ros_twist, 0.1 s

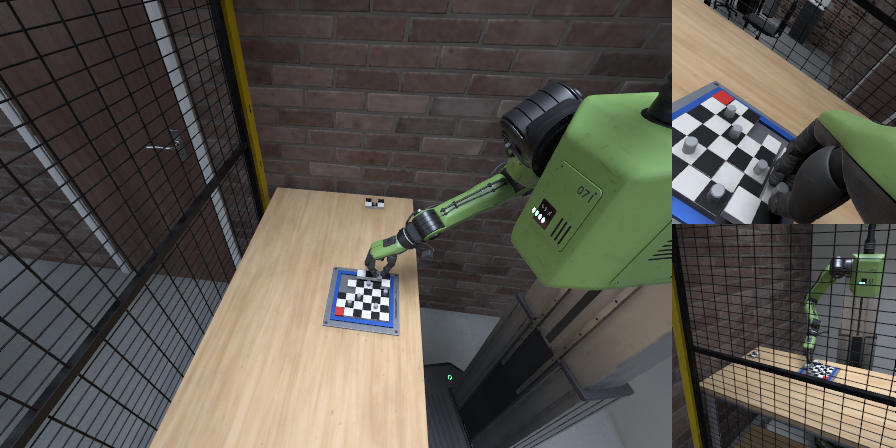R 281 -284 55, 6 4 -100, 98 -21 5, 6, tips 15 35 125, 24 56 126, 6 58 125, -10 40 63. Base. Camera 478 294 803, -8 -73 -67, -99 11 0

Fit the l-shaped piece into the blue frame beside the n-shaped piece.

twist: {linear: {x: -0.001, y: 0.004, z: -0.021}, angular: {x: 0.00, y: 0.00, z: 0.00}}
gripper: {position: 0.000}
thumb: {thumb_x: 0.000, thumb_y: 0.000, thumb_z: 0.000}
index: {index_x: 0.000, index_y: 0.000, index_z: 0.000}
middle: {middle_x: 0.000, middle_y: 0.000, middle_z: 0.000}
ring: {ring_x: 0.000, ring_y: 0.000, ring_z: 0.000}
cmd_vel: {linear: {x: 0.000, y: 0.000}, angular: {z: 0.00}}
